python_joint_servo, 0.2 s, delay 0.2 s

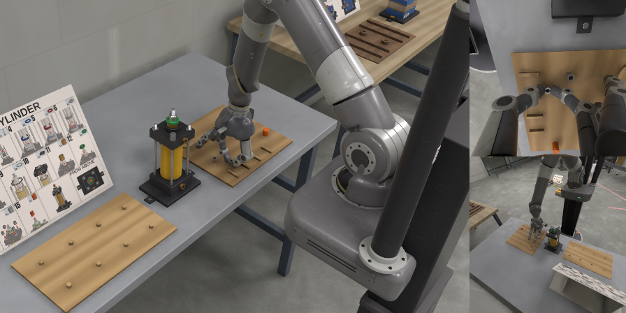R joints 6 47 -15 113 23 26 -46, 524 -159 24, 2 0 -100, 100 -9 2, 8, tips 0 -17 175, 30 109 169, 0 14 178, -30 107 170. Torso joints 830. Base. Camera -253 967 1101, 44 -65 -62, -78 -62 10
arm.servo_j([0.107, 0.813, -0.264, 1.975, 0.409, 0.459, -0.808])
arm.gripper.move(0.008)
arm.move_thumb(0.000, -0.017, 0.175)
arm.move_index(0.030, 0.109, 0.169)
arm.move_middle(0.000, 0.014, 0.178)
arm.move_ring(-0.030, 0.107, 0.170)
torso.move(0.830)
base.move(0.000, 0.000, 0.000)

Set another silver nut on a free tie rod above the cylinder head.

arm.servo_j([0.066, 0.719, -0.315, 2.003, 0.347, 0.539, -0.793])
arm.gripper.move(0.000)
arm.move_thumb(0.000, -0.008, 0.171)
arm.move_index(0.030, 0.100, 0.174)
arm.move_middle(0.000, 0.000, 0.172)
arm.move_ring(-0.030, 0.097, 0.175)
